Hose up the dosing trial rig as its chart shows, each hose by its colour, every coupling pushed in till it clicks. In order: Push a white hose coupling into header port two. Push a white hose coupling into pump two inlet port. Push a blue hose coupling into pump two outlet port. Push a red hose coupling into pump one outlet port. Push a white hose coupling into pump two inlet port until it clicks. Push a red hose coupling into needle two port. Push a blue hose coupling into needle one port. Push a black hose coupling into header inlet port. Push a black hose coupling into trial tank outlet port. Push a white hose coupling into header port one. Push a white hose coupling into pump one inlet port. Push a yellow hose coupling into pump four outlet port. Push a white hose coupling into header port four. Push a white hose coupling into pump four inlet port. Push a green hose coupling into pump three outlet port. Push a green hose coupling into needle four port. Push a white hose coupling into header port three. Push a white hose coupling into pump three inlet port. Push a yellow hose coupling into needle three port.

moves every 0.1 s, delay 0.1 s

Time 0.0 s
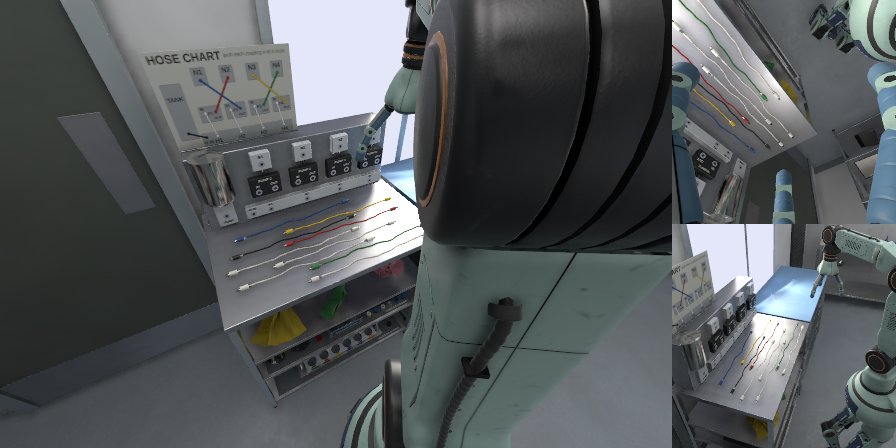C541 R530558366500600501439501421142t500418647i571541647m429541647e520511281 E448542

hold
B501498498
B502494493
B504489485
B506483477
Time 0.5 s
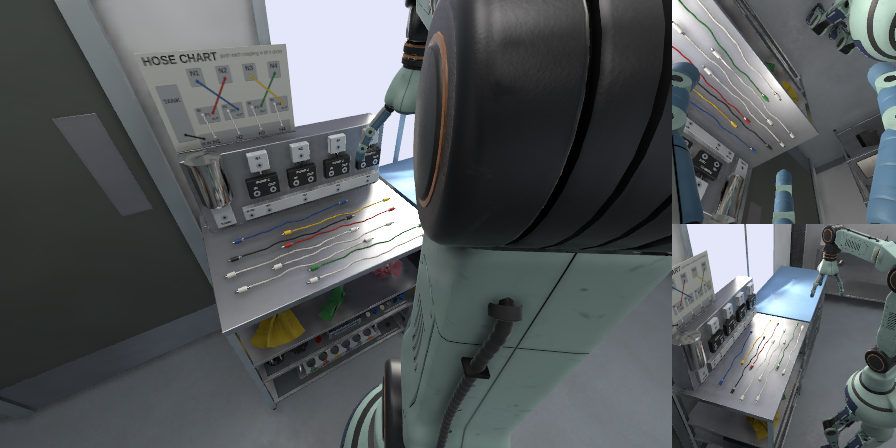C541 R530558366500600501439501421142t500418647i571541647m429541647e521511282 E448542

B508478471
B510473465
B511469460
B512467457
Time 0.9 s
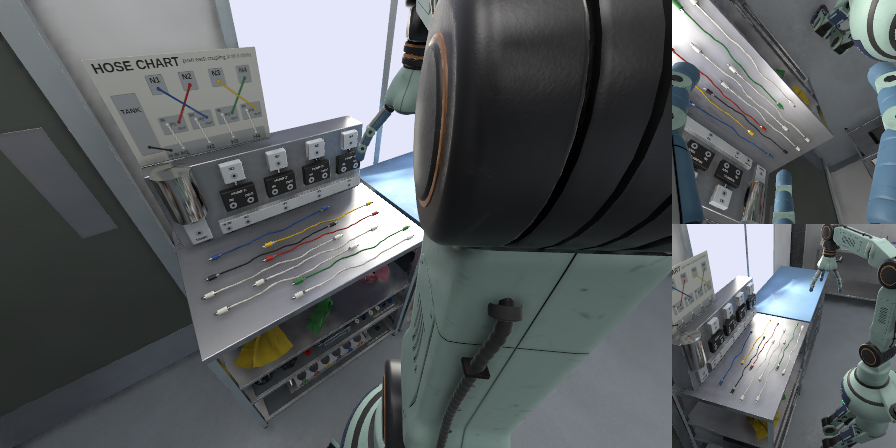C541 R530558366500600501439501421142t500418647i571541647m429541647e520511279 E448542

B513464454
B513463452
B513464453
B512465454
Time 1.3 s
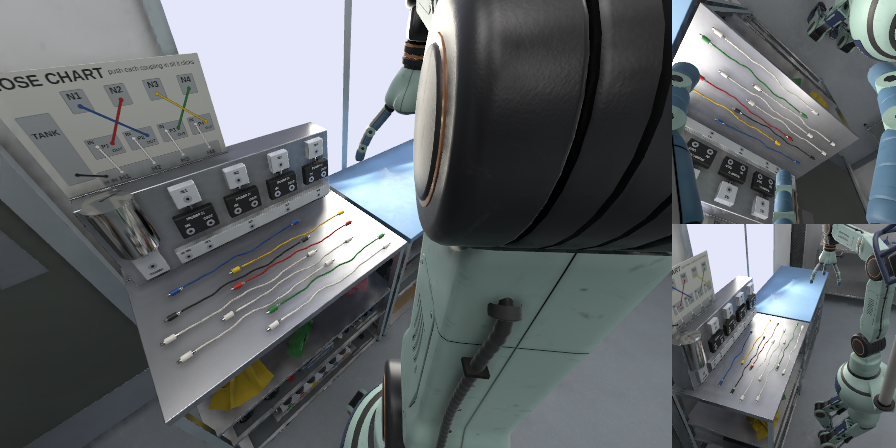C541 R530558366500600501439501421142t500418647i571541647m429541647e520511279 E448542

B511467456
B511469460
B510473465
B508477470
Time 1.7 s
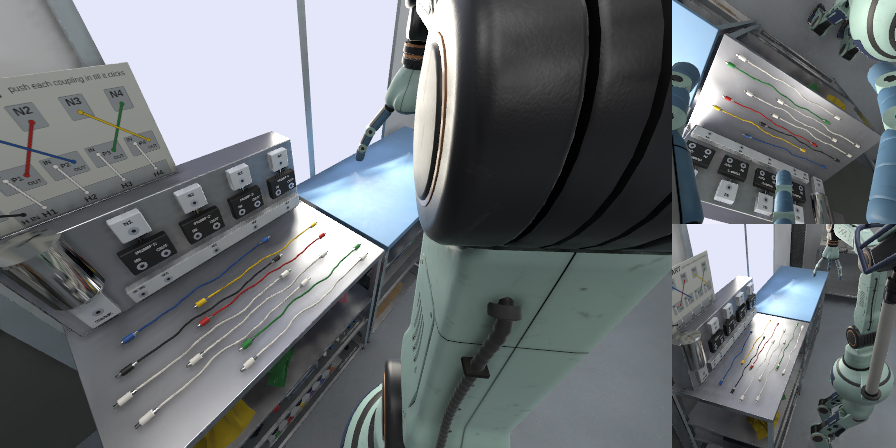C541 R530558366500600501439501421142t500418647i571541647m429541647e520511281 E448542

B506482476
B505487483
B503493491
hold
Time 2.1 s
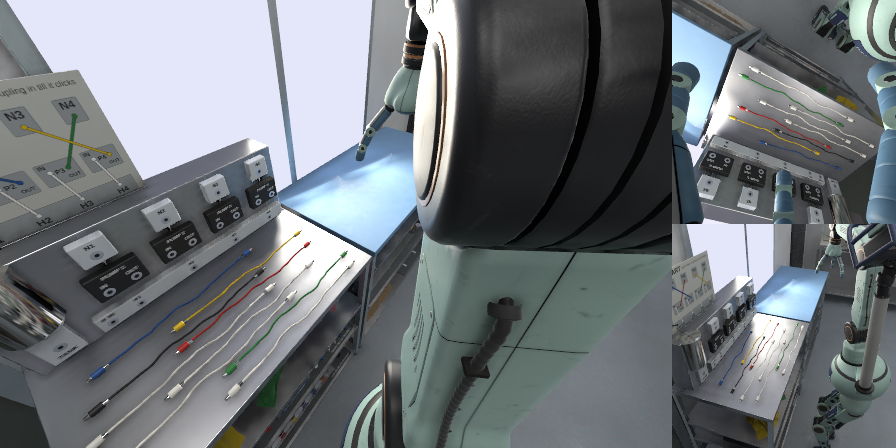C541 R530558366500600501439501421142t500418647i571541647m429541647e520512281 E448542

hold
hold
hold
hold
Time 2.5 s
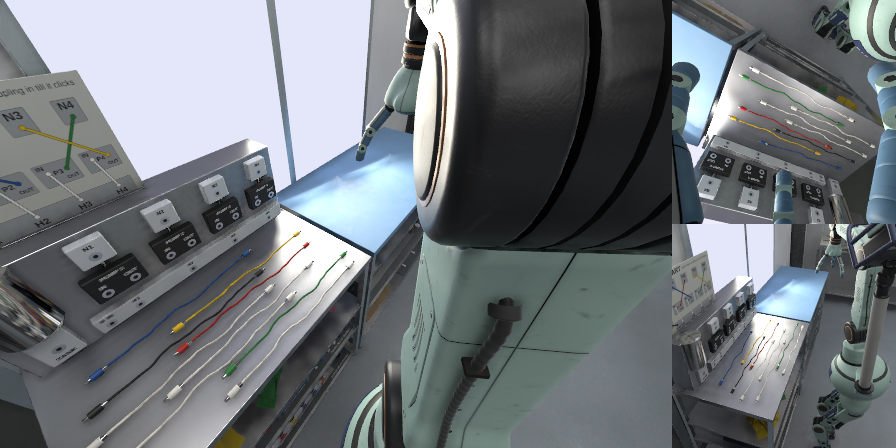C541 R530558366500600501439501421142t500418647i571541647m429541647e520511281 E448542

hold
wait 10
E501500
E516501
E545504
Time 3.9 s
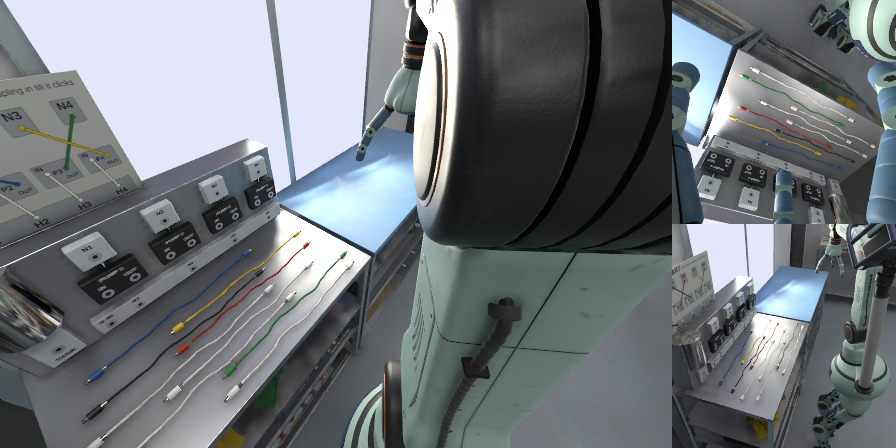C541 R532558366500600501438501422142t500418647i571541647m429541647e521511281 E449542

E578507
E604510
E612510
E601509
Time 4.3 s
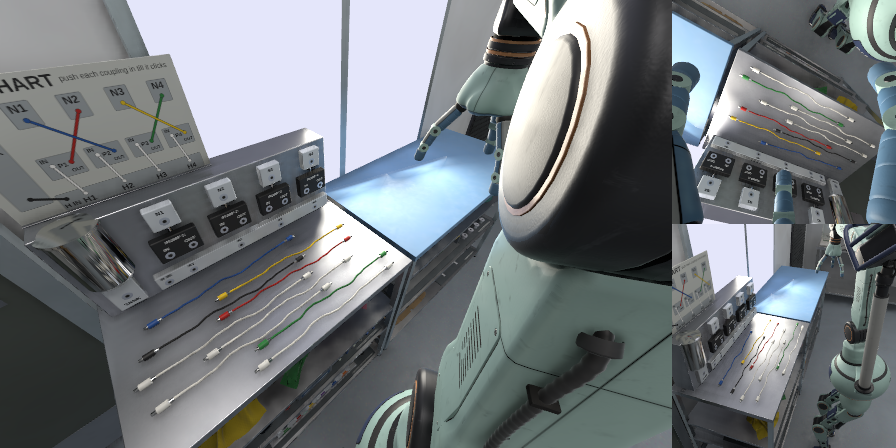C543 R571557349500600501416501445142t500418647i571541647m429541647e535511272 E467543

E571506
hold
hold
hold
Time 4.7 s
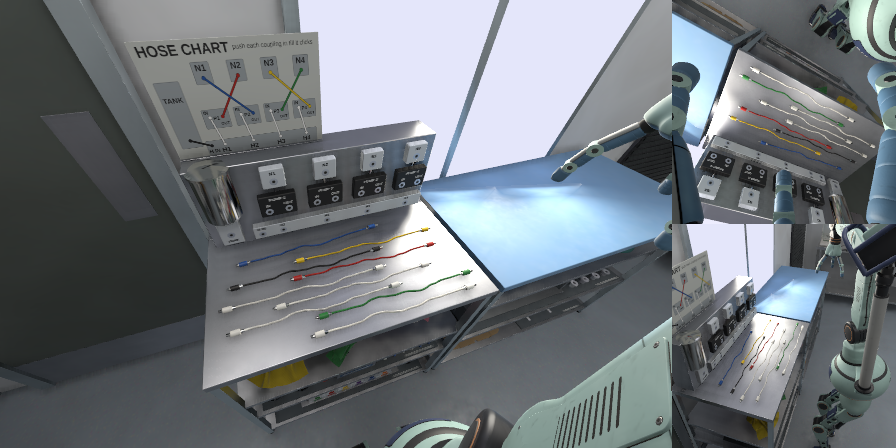C544 R603557322501600501404501473142t500418647i571541647m429541647e544511260 E485545

hold
hold
hold
R499502501500501500500t500501500i499500500m501500500
R493510505500508501500t500512500i490494500m510494500
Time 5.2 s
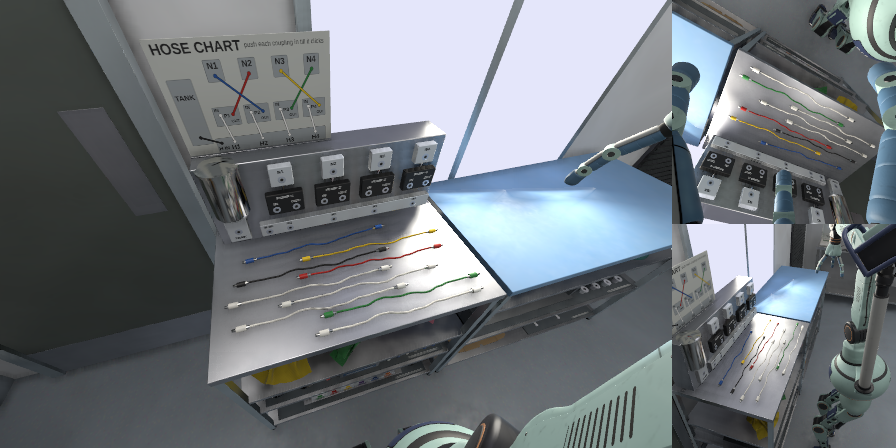C544 R603557322501600501403501474142t500418647i571541647m429541647e544511259 E485545

R486521511500515501500
R479531516500522501500t500510499i491495499m509495499
R475536519501527502500t500507499i491495499m509495499
R472539521502531502500t500506500i490495500m510495500
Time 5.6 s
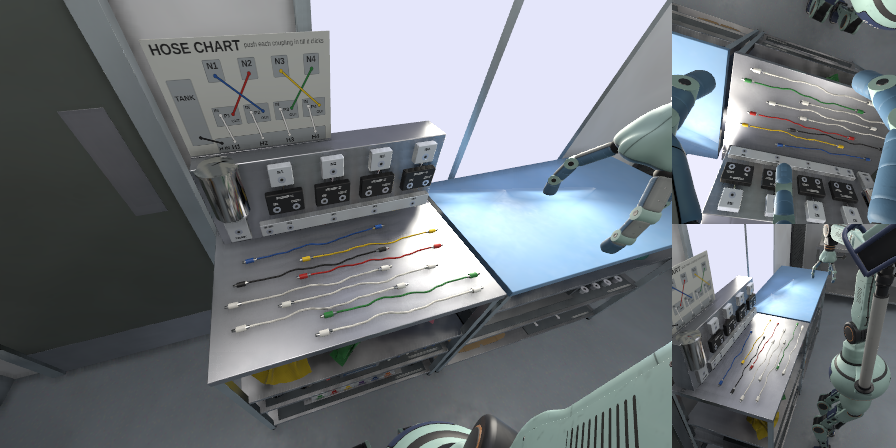C544 R595570328499600501400499505118t500432646i558533647m442533647e544510258 E485545

R471542522502533501500t500505500i490494500m510494500
R470543523501534501500t500506500i489494500m511494500
R470543524501534501500t500507500i490494500m510494500
R470543524502534501500t500508500i490494500m510494500
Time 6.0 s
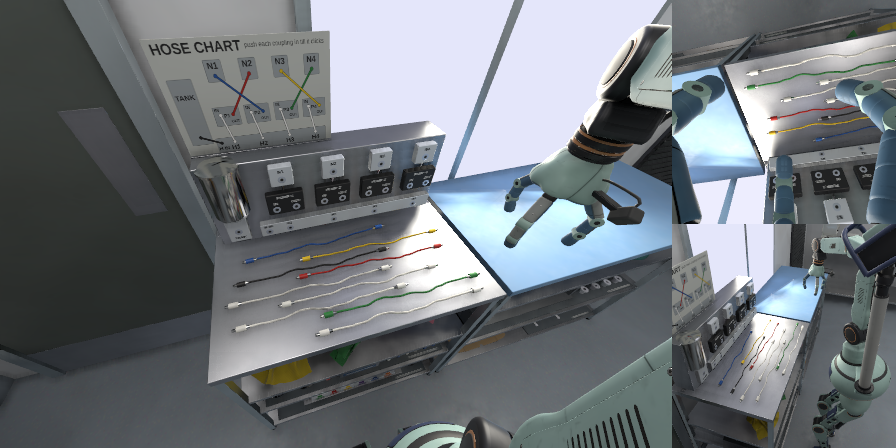C544 R580590340499600504418497558090t500442646i544525647m456525647e545511260 E485545

R470542523503534501500t500509500i490494495m510494495
R469542523502534500500t500509500i490494492m510494492
R469542524502534500500t500509500i488493487m512493487
R470543524502534500500t500511495i490494490m510494490
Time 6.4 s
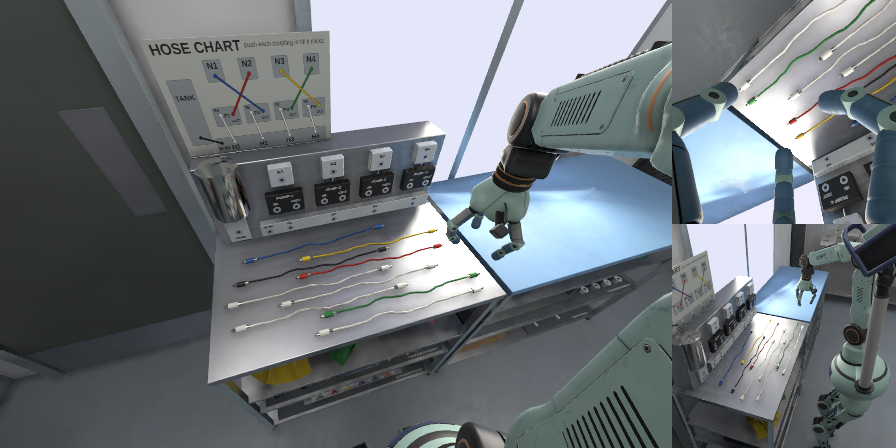C544 R568607349501600506452495588064t500451647i531518638m469518638e548512267 E485545

R470543523502534500500t500512492i490495494m509494494
R470544524502534500500t500512489i492495498m508495498
R470545524502534500500t500513491i495497500m505497500
R470546524502534500500i497498500m504498500
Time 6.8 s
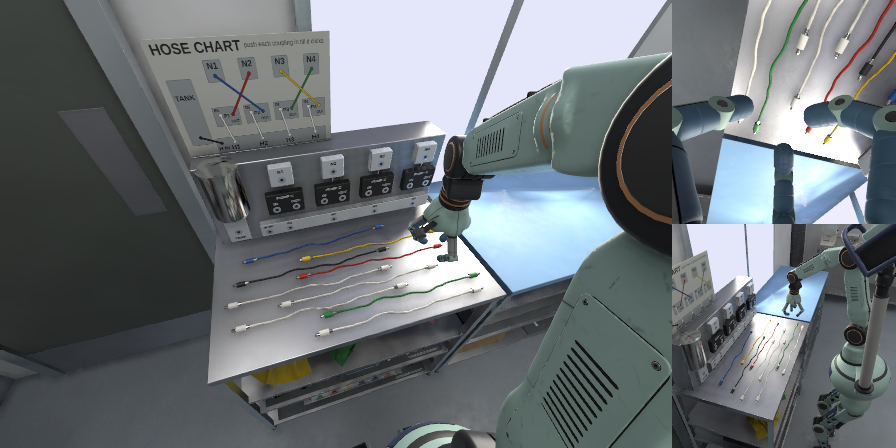C544 R555626359505600506500494600038t500468635i521512633m479512633e547516282 E485545

R469548524502534499500t500507497i498499500
R471547523502532499500t500505499
R474545522502529499500t500505500
R479541518501524500500t500495501i498499499m502499499
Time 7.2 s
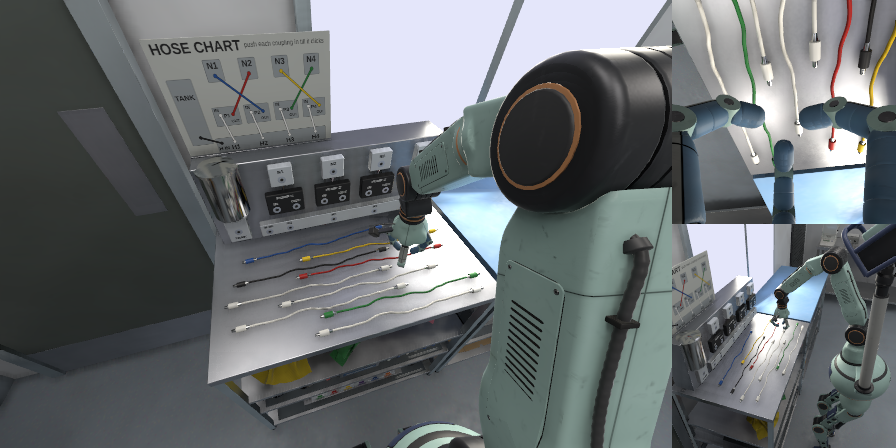C544 R543646368509599505546492588030t500476633i519511633m481511633e543525301 E485545

R483537514501519500500t500502500i500500501m501500500
R489531509501513500500i501500500m500501500
R494525506501508500500i501500500m499500500
R497514502501504500500
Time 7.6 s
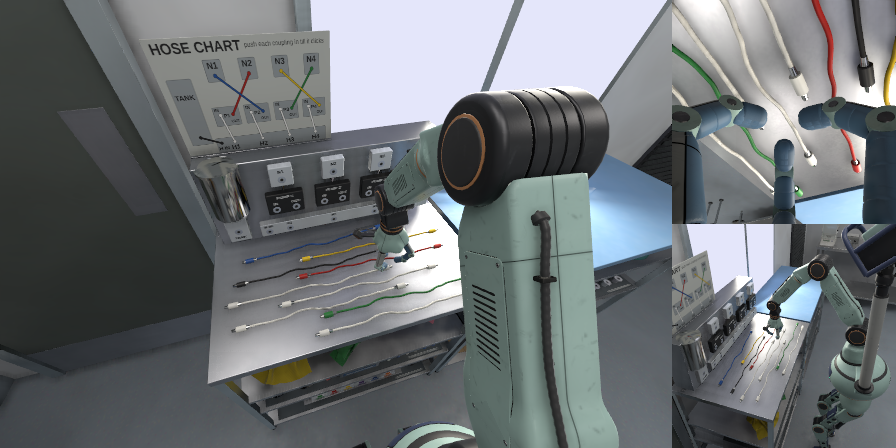C544 R537660372510599503564491577028t500477633i519511633m481511632e539534312 E485545

R499504501
hold
hold
R492509501500502500500i499500500m501500500
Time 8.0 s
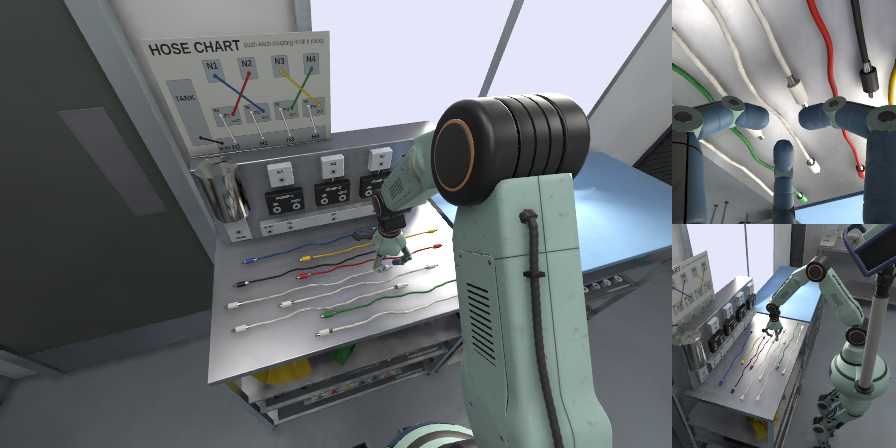C544 R537661373510599503565491576028t500478633i519511632m481511632e539534313 E485545

R484519502500504500500t500503498i496498498m504498498
R482525503500505500500t500501500i499500500m501500500
R486524503500504501500t500503498i496498498m504498498
R493522501t500500501i500500501m500500501
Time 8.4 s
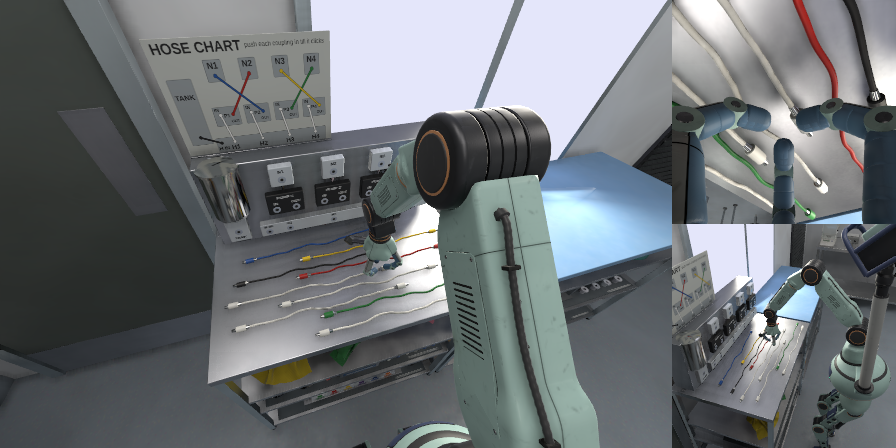C544 R530671374510599502570492571022t500480631i516509631m484509631e535541318 E485545

R498517501501501500500t500502499i497498499m503498499
R499509501t500500501i500500501m500500501
R499503500t500503499i496498499m503498499
Rt500501500i499500500m500500501
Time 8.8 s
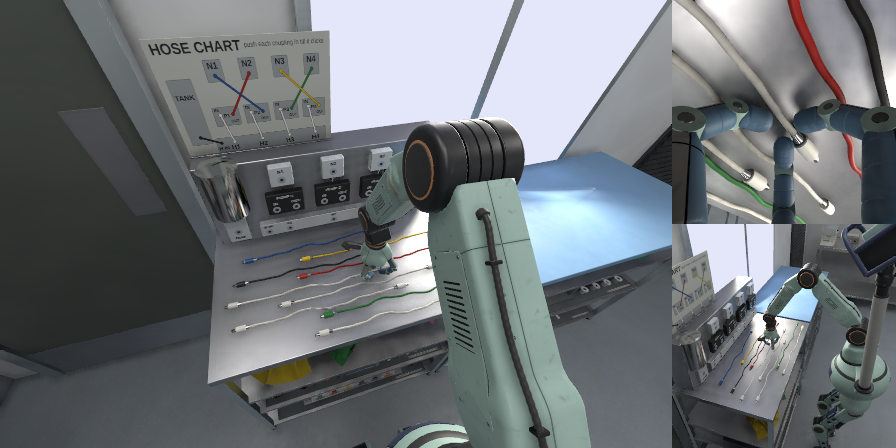C544 R530675374510599503570491571020t500481632i515509632m485509631e534543321 E485545

Rt500503499i496498498m504498498
Rt500504501i497498501m503498501
hold
Rt500503501i498498502m502499502
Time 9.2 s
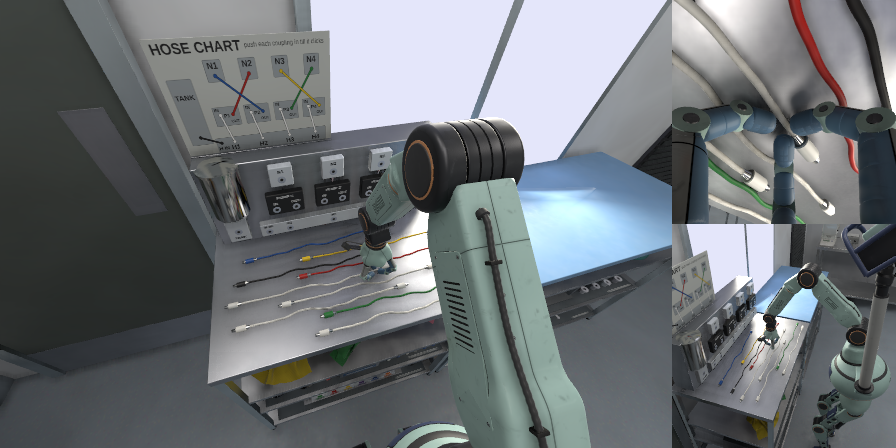C544 R530675374510599503570491571011t500486632i511507632m488506632e534543321 E485545

Rt500504501i497498501m504498501
Rt500504500i496498500m504498500
Rt500505500i495497500m505498500
Rt500506499i495497499m505497499
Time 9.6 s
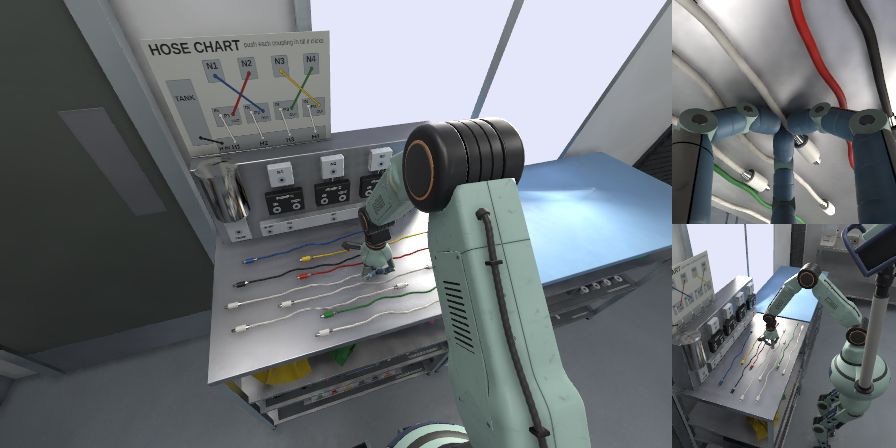C544 R530675374510599503570491571006t500489634i510506634m491505634e534543321 E485545

Rt500506499i499499499m505497499
Rt500501499m506497499
Rt500504497i494496496m505498497
Rt500505496i490494494m507497494
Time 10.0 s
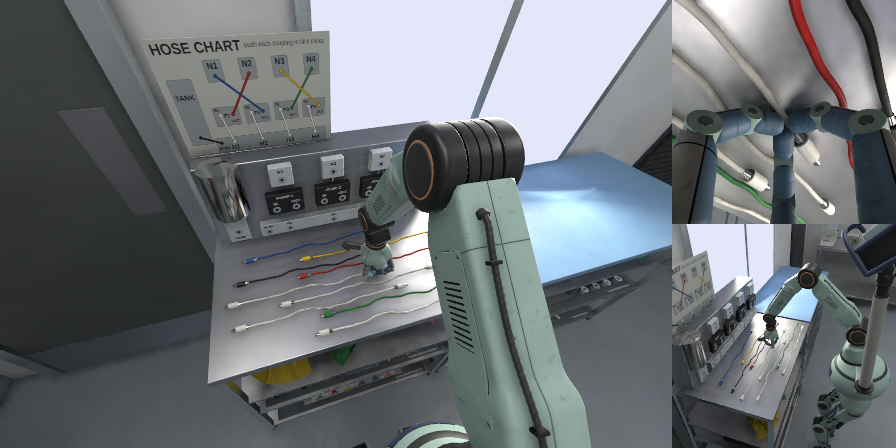C544 R530675374510599503570491571003t500491633i511505635m493503634e534543321 E485545

Rt500508495i487493491m509495492
hold
R500500500
R500499500
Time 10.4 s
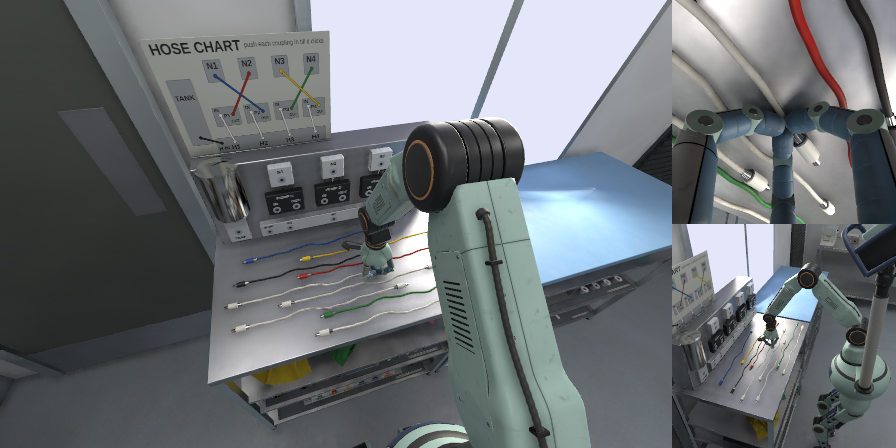C544 R530675374510599503570491571002t500492633i510505635m493503634e534543321 E485545

R500497500
R500493500
R499484501500498500500
R497475503500494500500i488493491
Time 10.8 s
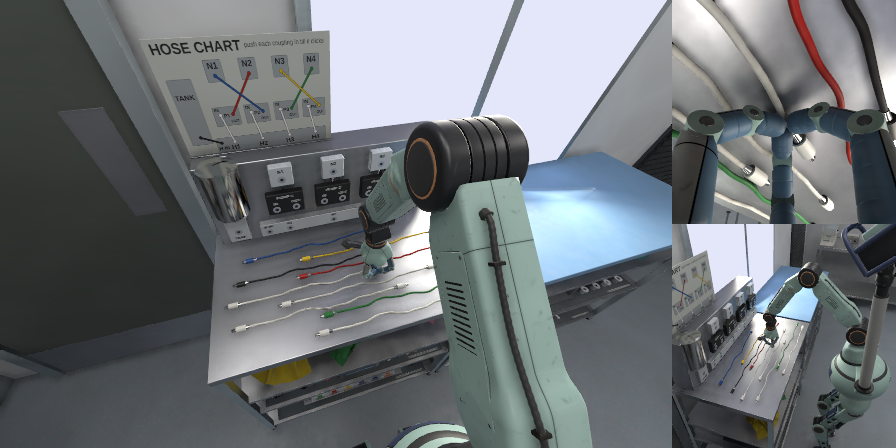C544 R529669374510599503568491572001t500493633i510506635m493502633e534541319 E485545

R493470508500486499500
R489469513500478499500
R485475516500471498500
R483482518501466498500
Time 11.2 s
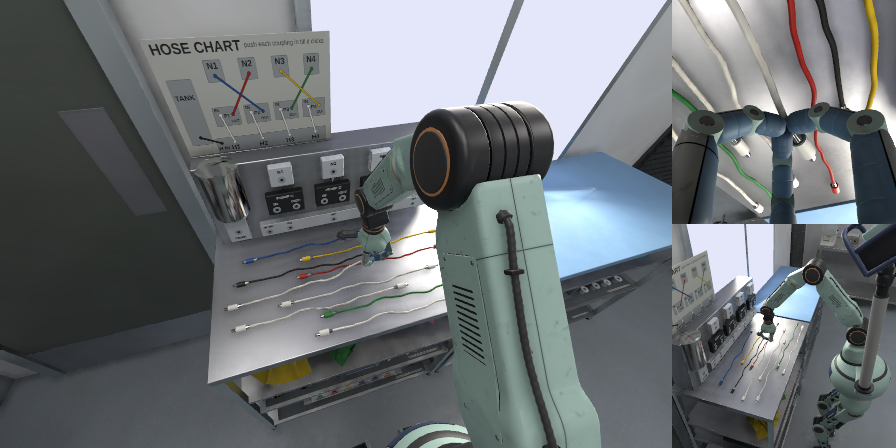C544 R524658380510599508538489592001t500493633i510506635m493502633e533536314 E485545

R482489517502465499500
R483493515502465499500
R484498512502466499500
R484501511502465499500
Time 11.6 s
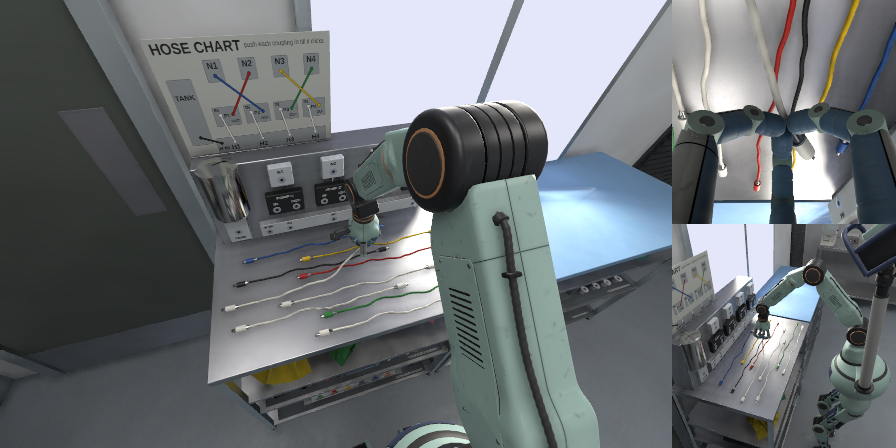C544 R518655386507599514494486599001t500493633i509506635m493502633e531537314 E485545

R485504511502465500500
R485507511502467500500
R486510513503470501500
R486513516502472501500
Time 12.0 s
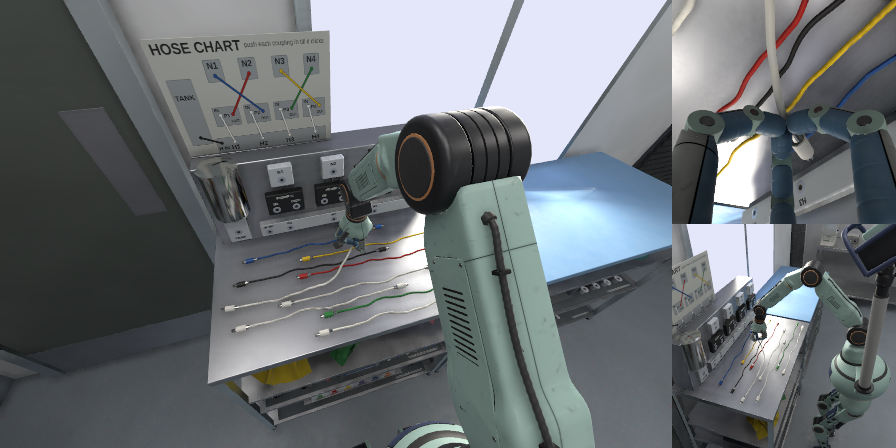C544 R511658391499598519447483583001t500493633i509506634m493502633e530540316 E485545

R487514521502479501500
R488516524501486500500
R491513522501492500500
R494509517
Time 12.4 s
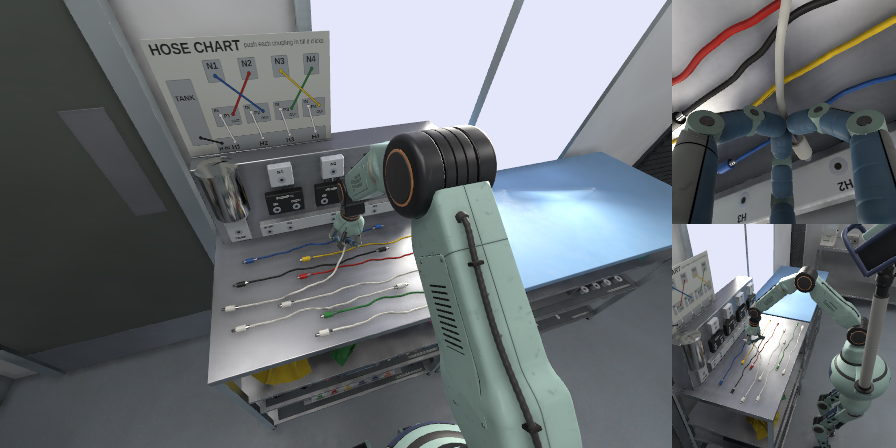C544 R506664400495598520430482569001t500493633i509506634m493502633e528548323 E485545

R498504509
hold
hold
hold
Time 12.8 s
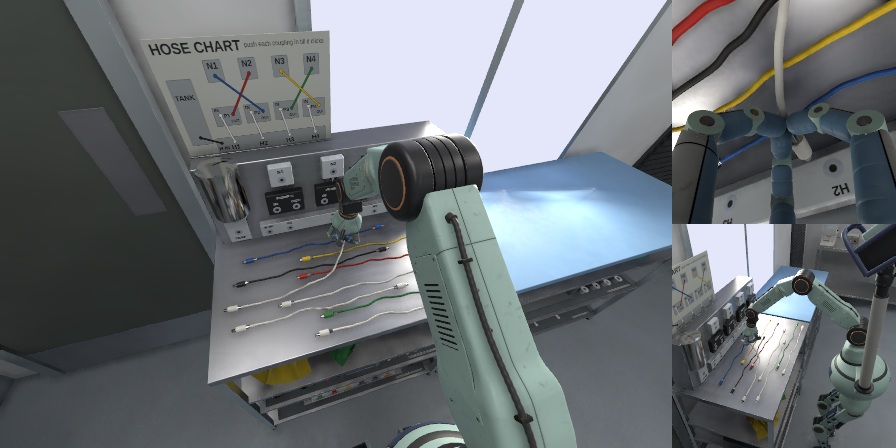C544 R505665403494598520429482568001t500493633i509506634m493502633e528550325 E485545

hold
hold
hold
hold
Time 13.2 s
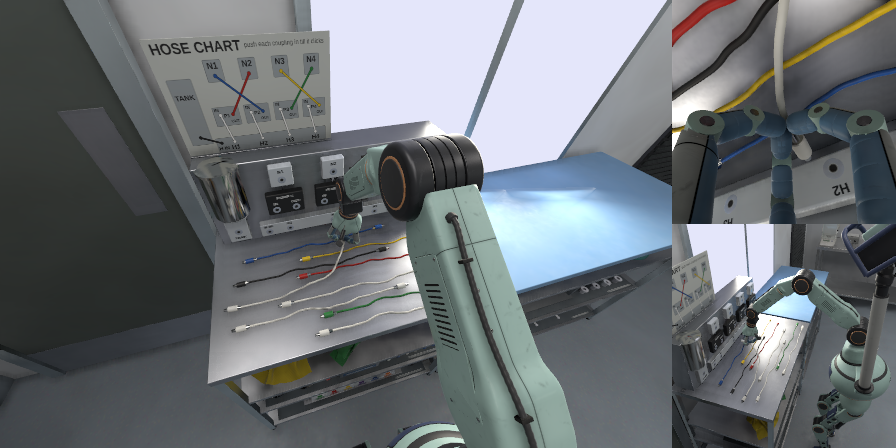C544 R505665403494598520429482568001t500493633i509506634m493502633e528550324 E485545

R496497504500495500500
R492495508500491500500
R491494509500491500500
R492495508500492500500
